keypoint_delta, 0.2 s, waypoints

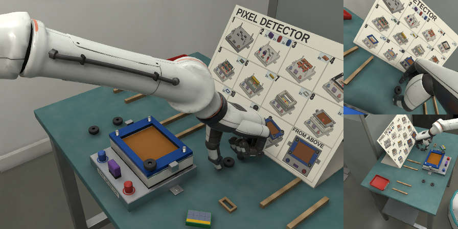R 128 589 631, 0 100 0, 86 0 51, 24, tips 21 35 177, 21 100 178, 9 62 104, -14 58 92, -30 55 83. Base. Camera 611, -1 59 81, 100 2 0

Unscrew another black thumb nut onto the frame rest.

R500500500504501502496501498i500497500m499500501r500499501l500501502 B500500500
